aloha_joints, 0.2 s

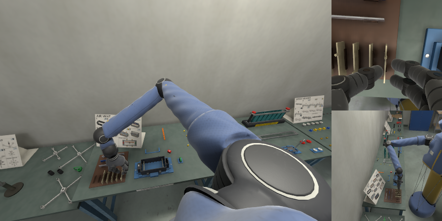R joints 85 27 -113 112 -68 -13 -65, 615 -65 68, 0 0 -100, -52 -85 0, 12, tips 0 -18 176, 15 17 178, -15 16 178. Torso joints 900. Base. Camera 124 -63 875, 61 -52 -60, -65 -76 0
[1.486, 0.463, -1.972, 1.948, -1.189, -0.234, -1.134, 0.08, 0.000, -0.018, 0.176, 0.015, 0.017, 0.178, -0.015, 0.016, 0.178, 0.900, 0.000, 0.000, 0.000]

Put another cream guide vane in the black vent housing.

[1.486, 0.461, -1.971, 1.946, -1.189, -0.234, -1.134, 0.08, 0.000, -0.018, 0.177, 0.015, 0.017, 0.178, -0.015, 0.016, 0.178, 0.900, 0.000, 0.000, 0.000]
